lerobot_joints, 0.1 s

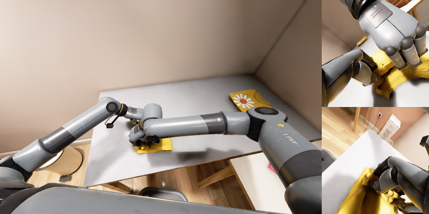R joints 62 27 -85 112 64 -58 -5, 356 124 820, 4 -20 -98, -20 96 -21, 7, tips 17 37 122, 25 60 123, 6 61 124, -13 57 121. L joints 9 53 -27 116 86 -57 -48, 460 143 820, 4 -20 -98, -20 96 -20, 6, tips 17 -38 122, 25 -60 124, 6 -60 124, -13 -56 121. Torso joints 657. Base. Camera 126 8 1406, 62 7 -78, 11 -99 0
{"right_j1.pos": 62.0, "right_j2.pos": 27.0, "right_j3.pos": -84.6, "right_j4.pos": 111.5, "right_j5.pos": 63.8, "right_j6.pos": -58.1, "right_j7.pos": -4.6, "right_grip.pos": 7, "right_thumb_x.pos": 17.4, "right_thumb_y.pos": 37.5, "right_thumb_z.pos": 121.6, "right_index_x.pos": 24.7, "right_index_y.pos": 60.0, "right_index_z.pos": 123.4, "right_middle_x.pos": 5.6, "right_middle_y.pos": 61.2, "right_middle_z.pos": 124.0, "right_ring_x.pos": -13.5, "right_ring_y.pos": 57.3, "right_ring_z.pos": 121.0, "left_j1.pos": 8.7, "left_j2.pos": 53.5, "left_j3.pos": -26.8, "left_j4.pos": 116.3, "left_j5.pos": 85.6, "left_j6.pos": -56.7, "left_j7.pos": -48.4, "left_grip.pos": 6, "left_thumb_x.pos": 17.0, "left_thumb_y.pos": -37.8, "left_thumb_z.pos": 122.1, "left_index_x.pos": 24.6, "left_index_y.pos": -59.6, "left_index_z.pos": 124.5, "left_middle_x.pos": 5.6, "left_middle_y.pos": -60.3, "left_middle_z.pos": 124.3, "left_ring_x.pos": -13.3, "left_ring_y.pos": -55.7, "left_ring_z.pos": 121.4, "t1.pos": 657.3, "forward.pos": 0.0, "left.pos": 0.0, "turn_left.pos": 0.0}

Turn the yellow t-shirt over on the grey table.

{"right_j1.pos": 62.0, "right_j2.pos": 26.8, "right_j3.pos": -84.6, "right_j4.pos": 111.3, "right_j5.pos": 63.7, "right_j6.pos": -58.0, "right_j7.pos": -4.6, "right_grip.pos": 5, "right_thumb_x.pos": 17.4, "right_thumb_y.pos": 37.5, "right_thumb_z.pos": 122.6, "right_index_x.pos": 24.7, "right_index_y.pos": 59.0, "right_index_z.pos": 123.4, "right_middle_x.pos": 5.6, "right_middle_y.pos": 62.2, "right_middle_z.pos": 124.0, "right_ring_x.pos": -13.5, "right_ring_y.pos": 60.3, "right_ring_z.pos": 121.0, "left_j1.pos": 8.6, "left_j2.pos": 53.6, "left_j3.pos": -26.7, "left_j4.pos": 116.2, "left_j5.pos": 85.7, "left_j6.pos": -56.8, "left_j7.pos": -48.5, "left_grip.pos": 19, "left_thumb_x.pos": 17.0, "left_thumb_y.pos": -25.8, "left_thumb_z.pos": 123.1, "left_index_x.pos": 25.6, "left_index_y.pos": -67.6, "left_index_z.pos": 124.5, "left_middle_x.pos": 5.6, "left_middle_y.pos": -67.3, "left_middle_z.pos": 124.3, "left_ring_x.pos": -14.3, "left_ring_y.pos": -63.7, "left_ring_z.pos": 120.4, "t1.pos": 657.3, "forward.pos": 0.0, "left.pos": 0.0, "turn_left.pos": 0.0}
